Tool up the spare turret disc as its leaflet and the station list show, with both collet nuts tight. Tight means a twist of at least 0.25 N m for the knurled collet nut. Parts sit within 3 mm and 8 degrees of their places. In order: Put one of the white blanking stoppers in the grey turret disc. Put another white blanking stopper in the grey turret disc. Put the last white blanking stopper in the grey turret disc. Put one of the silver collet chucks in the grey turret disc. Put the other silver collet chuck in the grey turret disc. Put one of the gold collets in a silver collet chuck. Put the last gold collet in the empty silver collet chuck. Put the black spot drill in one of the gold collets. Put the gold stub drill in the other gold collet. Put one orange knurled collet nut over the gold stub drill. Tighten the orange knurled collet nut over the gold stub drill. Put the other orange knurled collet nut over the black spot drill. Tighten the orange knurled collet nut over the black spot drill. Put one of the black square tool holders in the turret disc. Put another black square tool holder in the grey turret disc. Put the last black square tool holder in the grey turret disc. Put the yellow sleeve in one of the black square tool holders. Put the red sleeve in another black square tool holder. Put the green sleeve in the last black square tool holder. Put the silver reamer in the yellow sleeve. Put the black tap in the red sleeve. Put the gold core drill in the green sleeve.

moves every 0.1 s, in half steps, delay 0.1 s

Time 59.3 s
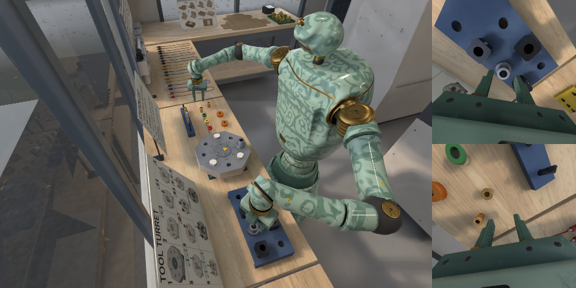C547 R469695529500600500400500506042e532633563 L530682326500600500573500432045e601630310

L498538500498500502500
L498540500
L500530500
hold
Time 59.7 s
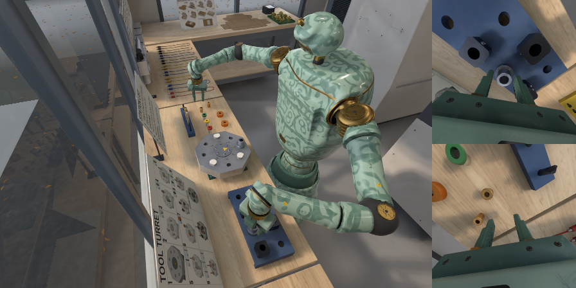C547 R469695529500600500400500506042e532633563 L530690326500600499573500432045e601633310

hold
hold
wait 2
L500500502
hold
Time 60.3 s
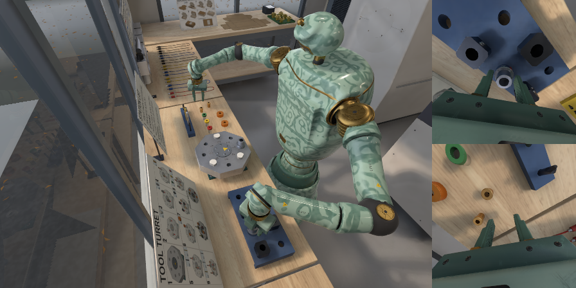C547 R469695529500600500400500506042e532633563 L530691326500600499573500432045e601634310

hold
hold
L500498500500500500460
L500498500500500500460
L500498500500500500462
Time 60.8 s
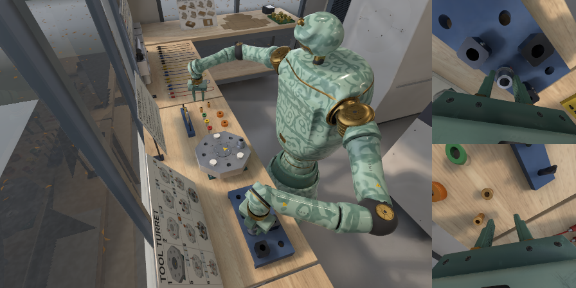C547 R469695529500600500400500506042e532633563 L530691326500600499573500432029e601634310

hold
L500486500
L502462500
L500430502500498500500
L498404508500496500500
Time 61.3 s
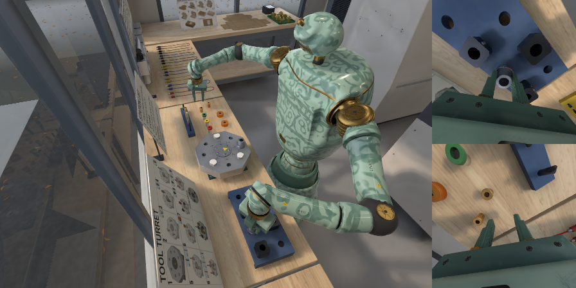C547 R469695529500600500400500506042e532633563 L529687326500600499573500432030e601633310

L490398524502486500500
L478408550502468500500
L464430576500450500500
L456458597500438500500
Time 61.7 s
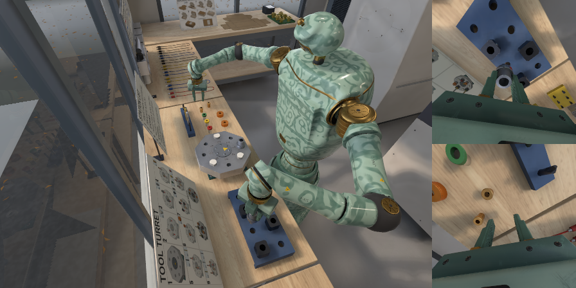C547 R469695529500600500400500506042e532633563 L527668331500600500581500441030e596625310

L454482604500434500500
L455494607502432500500
L456498605502430500500
L453500606502430500500
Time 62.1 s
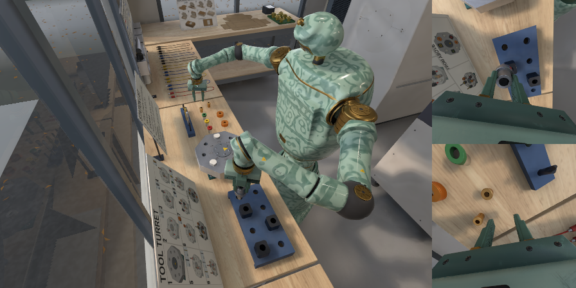C547 R469695529500600500400500506042e532633563 L518663352500600499599500485030e580620316

L453500606500430500500
L453502606500430500500
L453500606502430502500
L453500606502430502500
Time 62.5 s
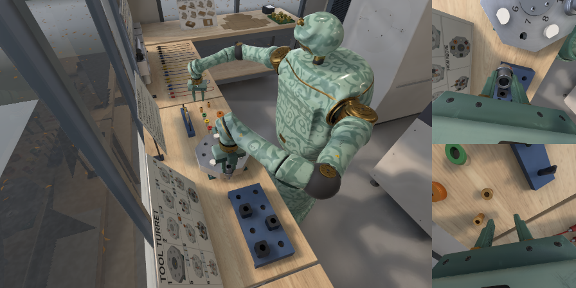C547 R469695529500600500400500506042e532633563 L508664374501600499593500536030e562614328

L453500606502430500500
L453502608502430500500
L453502606502430500500
L453500606500430502500
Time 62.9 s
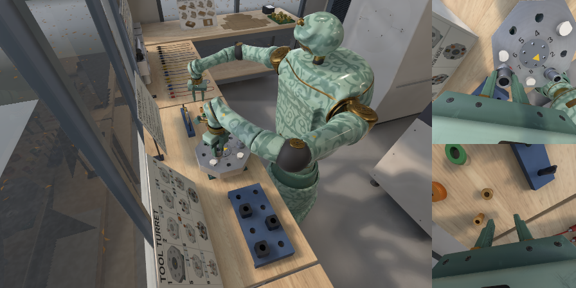C547 R469695529500600500400500506042e532633563 L498665397501600500563500578030e548609345

L456502605500432502500
L456504605502432502500
L462510588502442502500
L473518564502458502500
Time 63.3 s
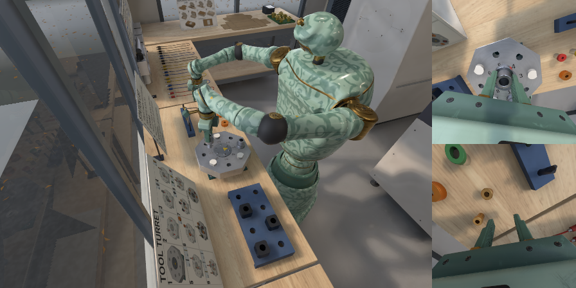C547 R469695529500600500400500506042e532633563 L488667419501600499517500598030e539606368

L486518536502476500500
L493508513502490500500
L498500502
hold
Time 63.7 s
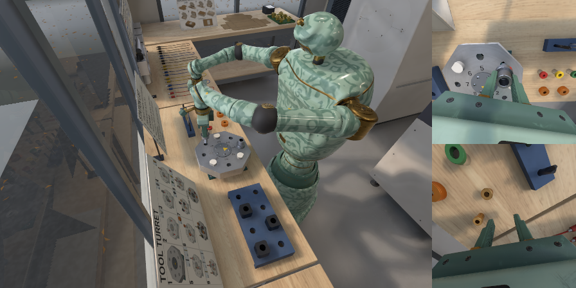C547 R468695529500600500400500506042e532633563 L484670428500600500496500600030e537608379

hold
hold
L502502498
L505508497
L504512499
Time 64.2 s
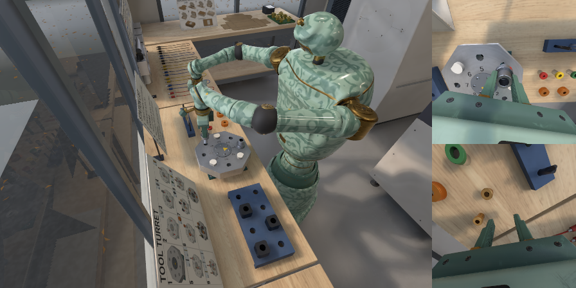C547 R469695529500600500400500506042e532633563 L484671428500600500497500600030e537609379

L502514498498500500500
L500518500
L502524500500500500500
L502526500
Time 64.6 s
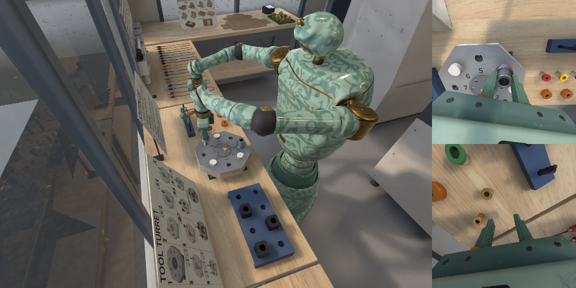C547 R469695529500600500400500506042e532633563 L484675428501600499497501600030e537611379

L502526500
L502524500
L502522500
L502514500
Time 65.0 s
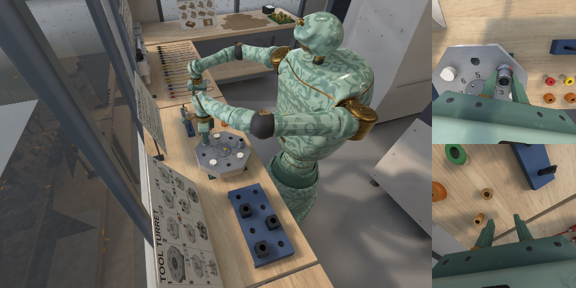C547 R469695529500600500400500506042e532633563 L484681428501600500497500600030e536614379

hold
hold
R517494498
R536488496
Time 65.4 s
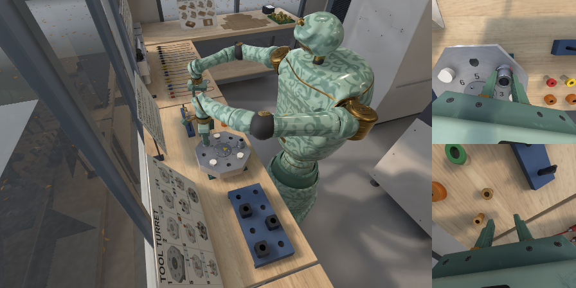C547 R469695529500600500400500506042e532633563 L484682428500600500497500600030e536616379

R555488494
R563494492
R557504494
R542512495
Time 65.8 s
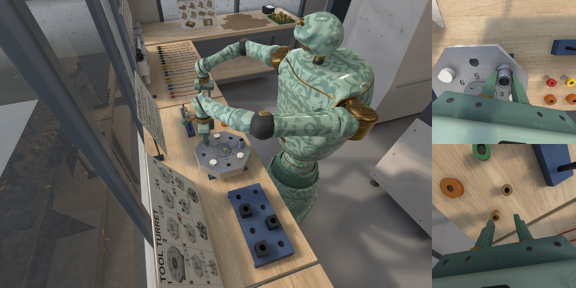C547 R480693527499600500400499506042e539629568 L484682428500600500497500600030e536616379

R523510497
hold
hold
hold
R500510498
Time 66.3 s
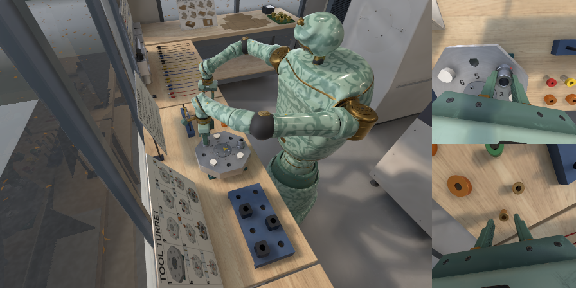C547 R484695527500600500400500506042e542627570 L484682428500600500497500600030e536616379

R500520498
R502522500
R500518500
R500510498
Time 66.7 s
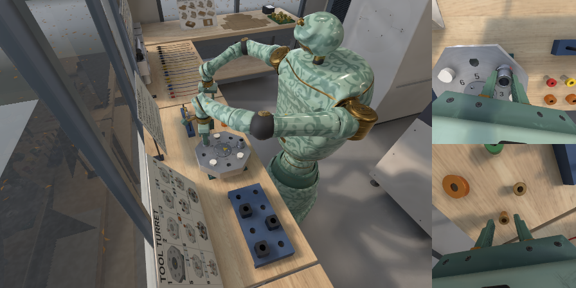C547 R484699527500600500400500506042e541628569 L484682428500600500497500600030e536616379

hold
hold
hold
R502500500500498500460 L502502500500500500518
R502500500500498500460
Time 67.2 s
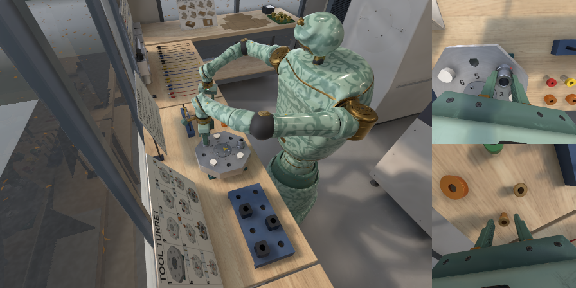C547 R484700527500600500400500506042e541629569 L484682428500600500497500600030e536616379

R502498500500500500478
hold
R501486496 L500484498
R501464488 L502460498
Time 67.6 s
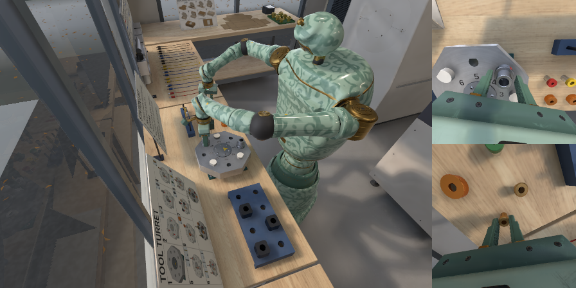C547 R484700527500600500400500506022e541629569 L484683428500600500497500600048e536616380

R500448465 L511448478500498500500
R500442434 L528456439500496500500
R500448410 L540474406500494500500
R499456395 L545490391500494498500
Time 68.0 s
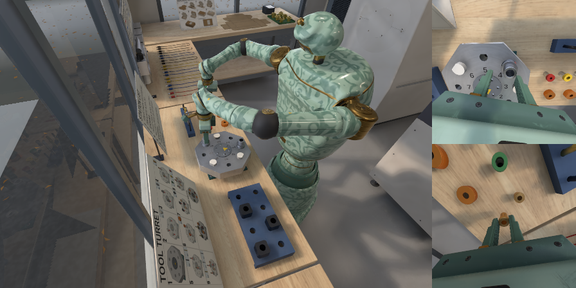C547 R484691520500600500400500506022e538629568 L487674422500600499495501600048e538610372

R500464389e434514446 L547502390500494498500
R500470389 L547506390500494498500
R500470389 L549506390500492498500
R501470387 L550506388498492498500
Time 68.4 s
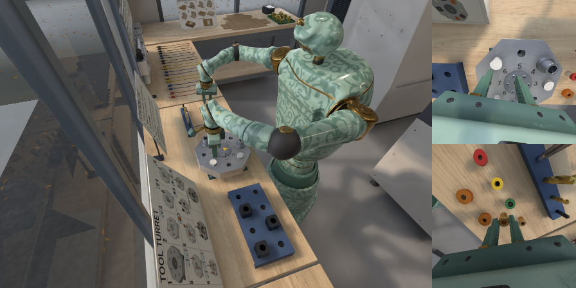C547 R484682497500600500400500506022e525632556 L496674400500600500491500600048e547607349

R501470387 L550508388498494500500
R500470389 L550508388498494500500
R500470389 L550508388500494498500
R500470389 L550508388500494498500
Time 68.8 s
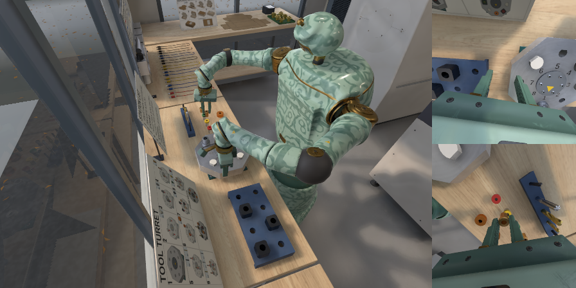C547 R484676473500600501400500506022e511631539 L506675376499600500486500599048e561608330

R500470389 L550508388498492500500
R500470389 L547508390498492500500
R500472389 L549506392498494498500
R500476391e486488398 L549506390498494498500
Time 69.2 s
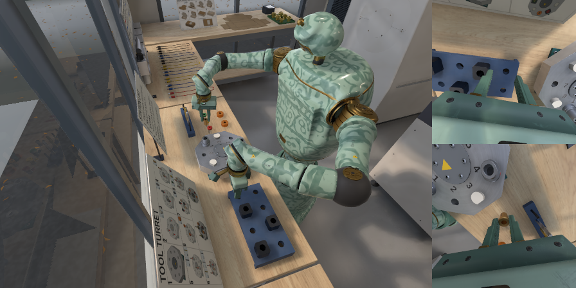C547 R484670449500600501400500506022e503626518 L516677353499600500481500598048e579610317

R501486406 L549506390500494500500
R501500433 L547508392500492500500
R501508461 L547508394498492500500e569506483
L546510396498494500500
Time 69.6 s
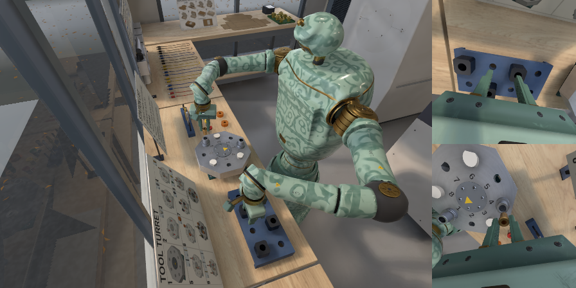C547 R484667429500600501400500506022e501624498 L526678329500600501476499597048e596614310

L541514411498494500500
R500500500498500500500 L531524437
R500500500 L517520463
L505510485
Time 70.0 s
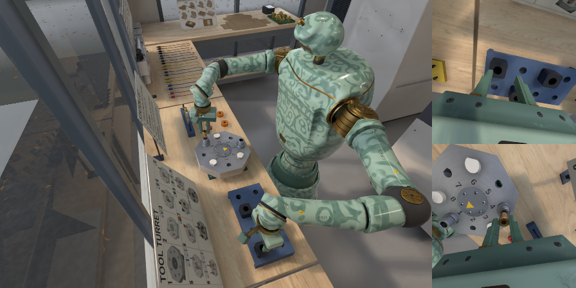C547 R484668427500600500400500505022e501625497 L535682311500600500472500596048e606616308

R502498502
hold
hold
hold
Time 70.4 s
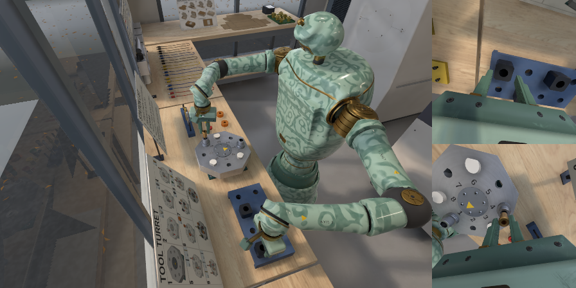C547 R484668427500600500400500505022e501625497 L535683309500600500472500596048e607616308

R500504500
R502510502502500502500
R502516500
R502516500
R500510500
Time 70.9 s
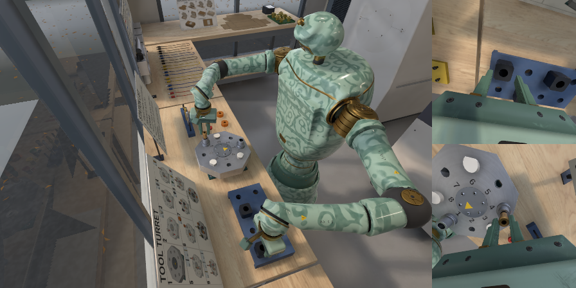C547 R484671427499600501400499505022e501626497 L535683309500600500472500596048e607616308

hold
hold
R502510500
R502520502
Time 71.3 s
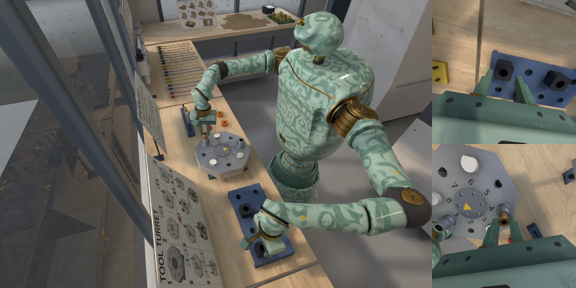C547 R484672427499600501400499506022e502627497 L535683309500600500472500596048e607616308

R500526502
R500524500
R500514500
hold
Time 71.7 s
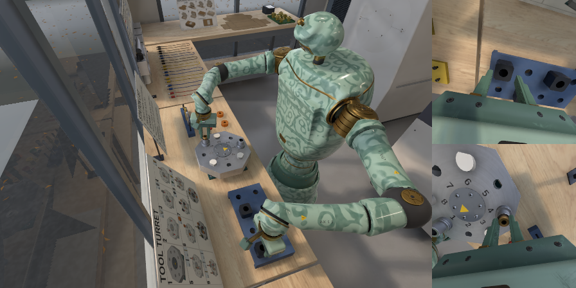C547 R484677427500600501400499505022e502631497 L535683309500600500472500596048e607616308

hold
R502502500500500500520
hold
hold
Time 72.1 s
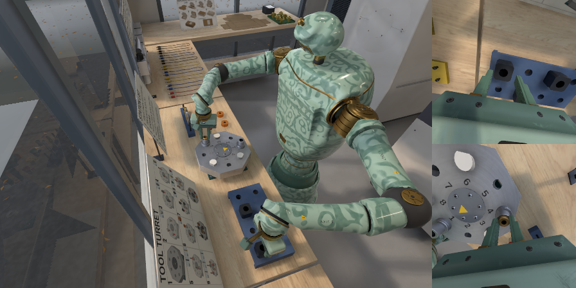C547 R484678427499600501400499506038e502631497 L535683309500600500472500596048e607616308

hold
R499488506
R498468516
R497466540
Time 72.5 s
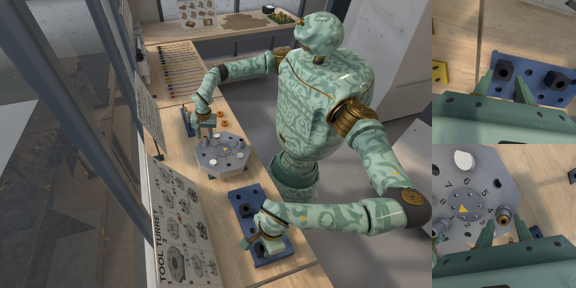C547 R484676428499600501400499505042e502631497 L535683309500600500472500596048e607616308

R492486574e501500570
R488506600e508514592
R488518610e516518600
R489522612e523518597
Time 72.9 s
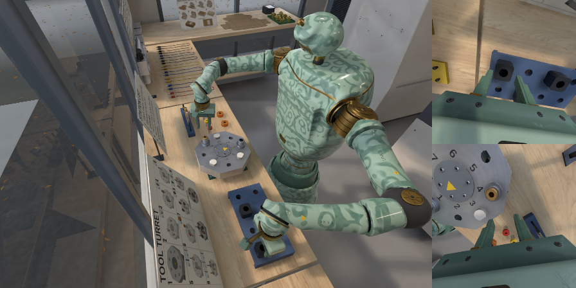C547 R482674444499600500400499505042e502630511 L535683309500600500472500596048e607617308

R489524610e530520595
R488524610
R488524610
R487526612
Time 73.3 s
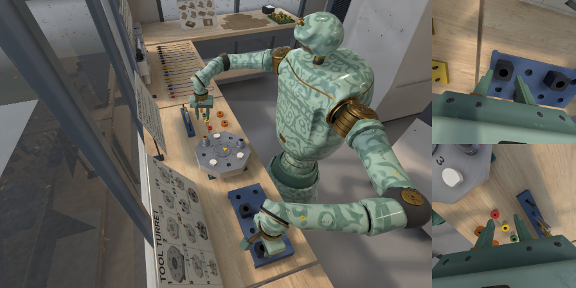C547 R479680468499600500400499505042e508634531 L535683309500600500472500596048e607616308

R488526610
R488524610
R488524610
R488526608
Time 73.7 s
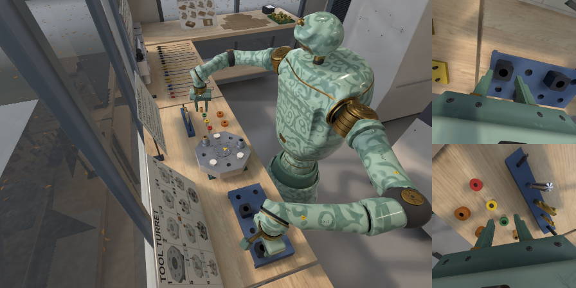C547 R476685491500600500400500505042e518635548 L535683309500600500472500596048e607616308

R489528604
R490530590
R494534564
R496526534
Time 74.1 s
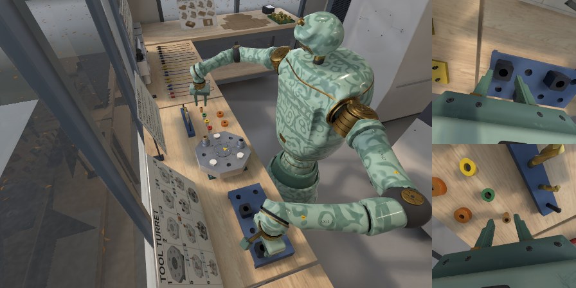C547 R473691512500600500400500505042e528634559 L535683309500600500472500596048e607616308

R499512514
hold
hold
hold
R500512498
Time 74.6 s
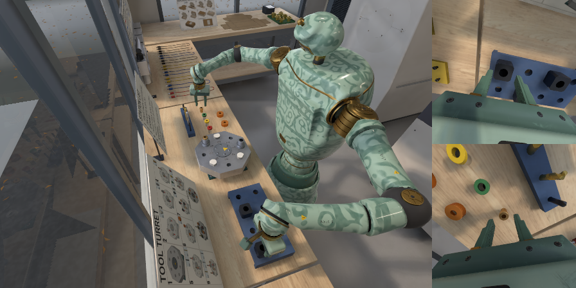C547 R473694515500600500400500506042e530635560 L535683309500600500472500596048e607616308

R501524496
R500526498
R500522500
R500514500
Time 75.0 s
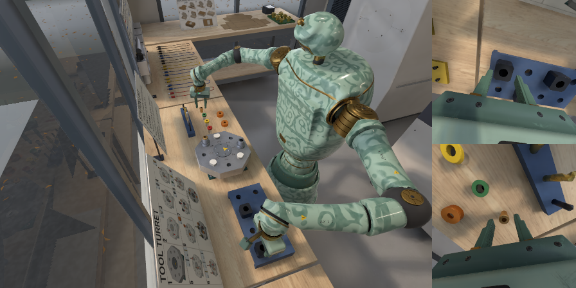C547 R473698514500600500400500505042e530636560 L535683309500600500472500596048e607616308

hold
hold
R502498500
R502498500500500500460
R502498500500500500460
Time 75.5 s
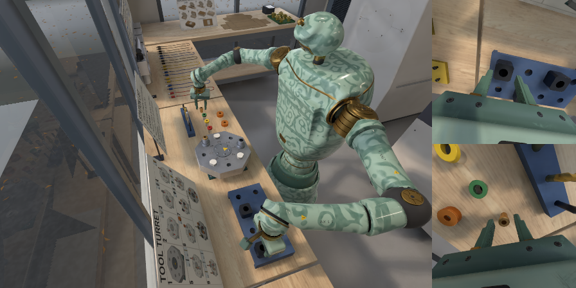C547 R473700514500600500400500506042e530637559 L535683309500600500472500596048e607616308

R500498500500500500469
hold
R500494500
R503472495
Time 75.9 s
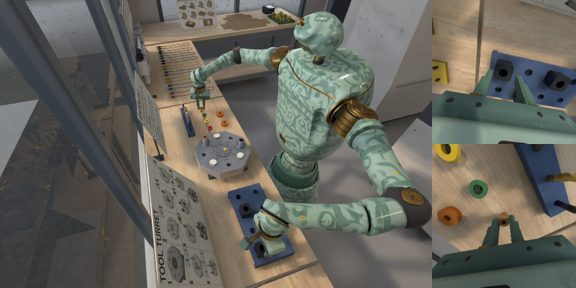C547 R473700514500600500400500506022e529637559 L535683309500600500472500596048e607616308

R509448486
R525434463
R539432435
R550444413
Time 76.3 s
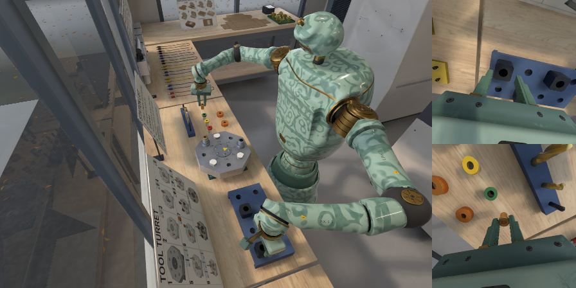C547 R476689509499600500400499506022e529634560 L535683309500600500472500596048e607616308

R557458402
R560468397
R563472395
R563476395
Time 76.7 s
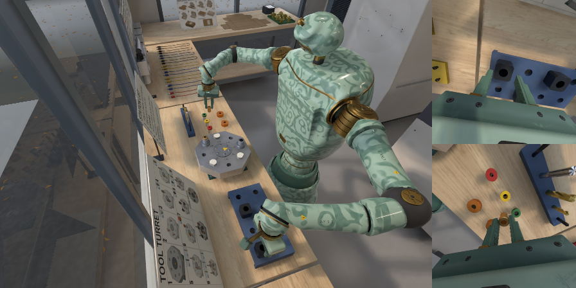C547 R488680488499600501400499506022e522633554 L535683309500600500472500596048e607616308

R563476395
R561474395
R561474395
R563474395e454484404
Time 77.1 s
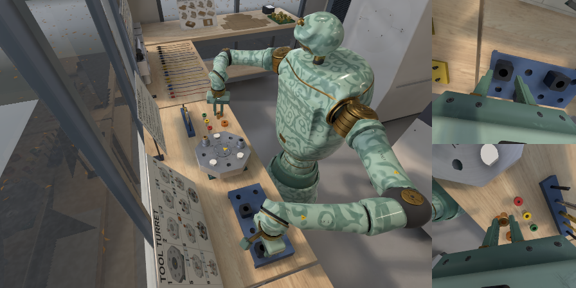C547 R501675466499600501400499506022e511630539 L535683309500600500472500596048e607616308

R563474395
R562474397
R562476397
R560478397e485476386
